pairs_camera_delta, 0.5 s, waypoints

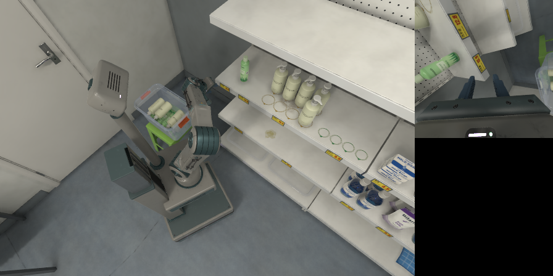R 28 -272 1187, 47 -18 87, -67 57 48, 41. Base. Camera 1890, -9 -46 -88

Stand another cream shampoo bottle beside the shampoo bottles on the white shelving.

position x=-121 y=-8 z=+69 rotation rx=-13.8 ry=-10.3 rz=-27.4 | base forward=+0 left=+0 turn_left=+0.0
